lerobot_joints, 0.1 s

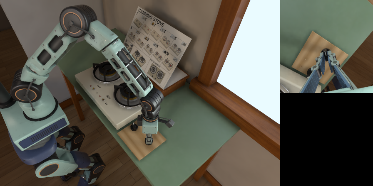R joints 26 40 -32 103 29 46 -32, 349 -381 64, 1 0 -100, -66 -75 0, 11. Torso joints 356. Base. Camera 28 -707 895, 42 51 -75, 78 -62 1
{"j1.pos": 25.8, "j2.pos": 40.1, "j3.pos": -32.3, "j4.pos": 102.6, "j5.pos": 29.3, "j6.pos": 45.6, "j7.pos": -31.7, "grip.pos": 8, "t1.pos": 355.7, "forward.pos": 0.0, "left.pos": 0.0, "turn_left.pos": 0.0}

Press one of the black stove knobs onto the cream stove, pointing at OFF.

{"j1.pos": 21.6, "j2.pos": 34.7, "j3.pos": -33.7, "j4.pos": 108.2, "j5.pos": 27.1, "j6.pos": 45.0, "j7.pos": -32.7, "grip.pos": 0, "t1.pos": 355.8, "forward.pos": -0.1, "left.pos": 0.1, "turn_left.pos": 0.0}
